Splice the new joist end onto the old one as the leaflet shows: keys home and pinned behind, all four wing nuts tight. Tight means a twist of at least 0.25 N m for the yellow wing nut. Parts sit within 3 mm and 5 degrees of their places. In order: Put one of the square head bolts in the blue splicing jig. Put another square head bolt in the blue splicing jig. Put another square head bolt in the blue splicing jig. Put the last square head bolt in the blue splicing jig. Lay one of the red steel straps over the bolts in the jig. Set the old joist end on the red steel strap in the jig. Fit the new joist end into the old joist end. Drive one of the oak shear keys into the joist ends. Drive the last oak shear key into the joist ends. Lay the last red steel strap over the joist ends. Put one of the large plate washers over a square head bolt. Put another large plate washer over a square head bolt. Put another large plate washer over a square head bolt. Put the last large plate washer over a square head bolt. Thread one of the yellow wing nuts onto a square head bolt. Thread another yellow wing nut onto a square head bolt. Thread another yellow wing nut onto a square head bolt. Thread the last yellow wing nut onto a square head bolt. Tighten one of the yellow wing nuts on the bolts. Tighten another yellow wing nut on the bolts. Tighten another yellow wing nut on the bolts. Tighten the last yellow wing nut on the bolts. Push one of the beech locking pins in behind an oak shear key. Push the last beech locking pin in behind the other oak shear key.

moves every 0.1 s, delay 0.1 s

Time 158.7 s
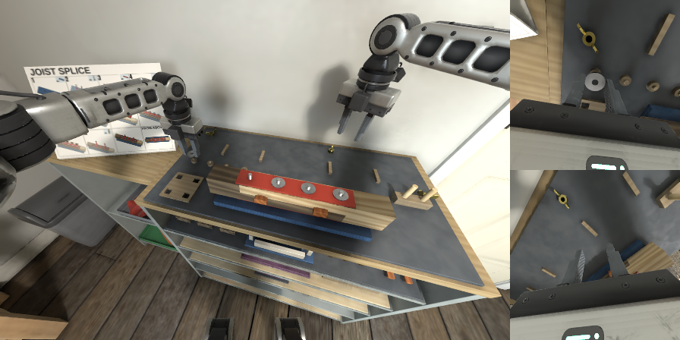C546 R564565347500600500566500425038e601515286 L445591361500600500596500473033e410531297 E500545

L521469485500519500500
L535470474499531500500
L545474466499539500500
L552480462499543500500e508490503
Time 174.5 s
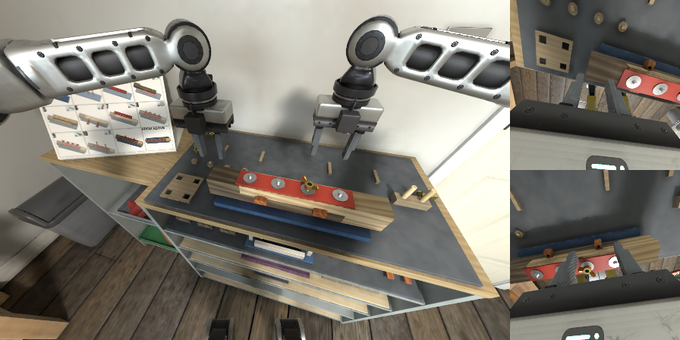C546 R543565327500600500598500481062e601519286 L473566328500600500598500479038e408517296 E500545

R501503501500496500500
hold
hold
B500500499
B500500490
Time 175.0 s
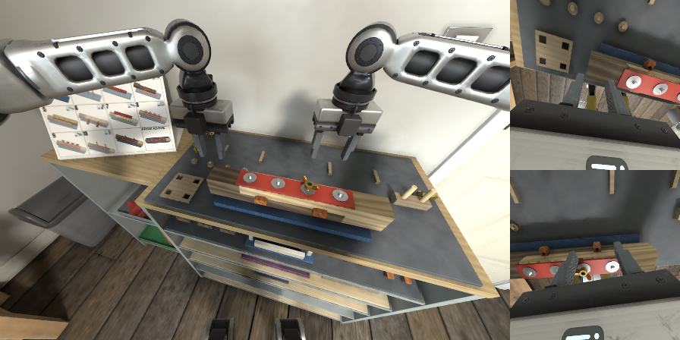C546 R544566327500600500599500488062e602520285 L473566328500600500598500479038e408517296 E500545

B500500475
L501500500 B500500459
R502500499 L502500500 B500500445
B500500436
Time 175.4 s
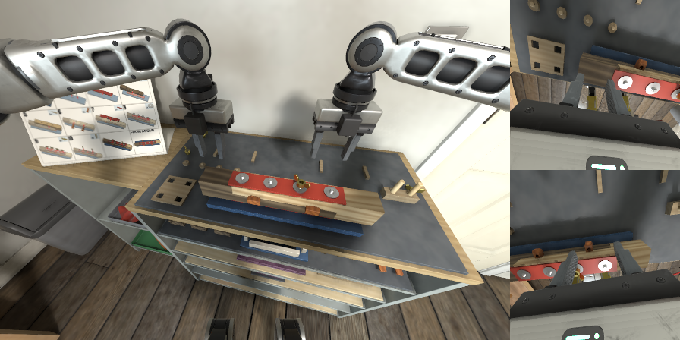C546 R544566327500600500599500487062e602520285 L473566328500600500598500479038e409517296 E500545

L501500500 B500500433
B500500436
B500500444
B500500457
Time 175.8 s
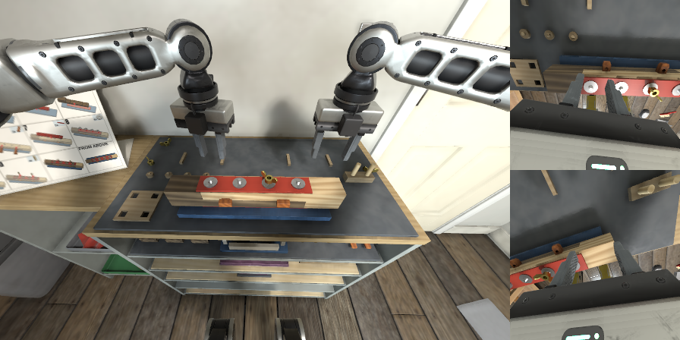C546 R544566327500600500599500487062e602520285 L473566328500600500598500479038e409517296 E500545

R499500500 B500500473
L499500500 B500500489
R498500501 L498500500
hold
